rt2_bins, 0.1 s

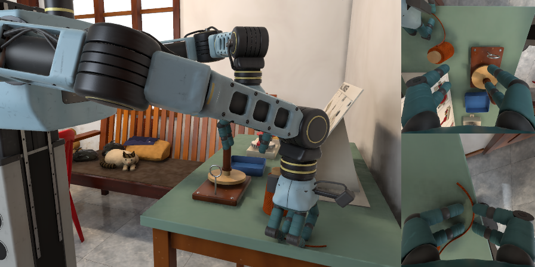R 582 -102 -8, 0 0 -100, -40 -92 0, 11, tips 19 -14 109, 19 14 109, -19 14 109, -19 -14 109. L 479 41 141, 0 0 -100, -99 13 0, 65, tips 19 41 131, 19 -40 131, -19 -41 131, -19 41 131. Base. Camera 533 -606 304, -23 95 -21, 97 24 0

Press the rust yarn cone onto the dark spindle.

0 128 128 128 128 128 128 249 128 130 128 128 126 128 128 126 128 128 130 128 128 128 128 128 128 128 104 128 128 128 128 128 128 128 128 128 128 128 128 128 128 128
